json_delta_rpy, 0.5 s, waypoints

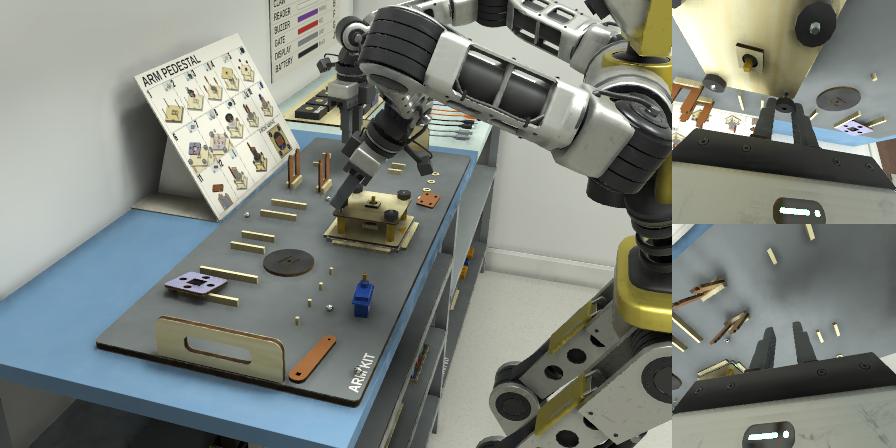R 553 -218 103, 0 0 -100, -23 -97 0, 25. L 473 63 91, 53 2 -85, -4 100 0, 24. Base. Camera 97 1110 588, 31 -84 -44, -94 -35 1

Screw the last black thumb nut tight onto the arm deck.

{"right": {"position": {"x": 0.2, "y": -0.1, "z": -0.2}}, "left": {"position": {"x": -0.2, "y": -0.5, "z": -8.5}, "grip": 0.35}, "base": {"forward": -0.1, "left": 0.0, "turn_left": 0.0}}
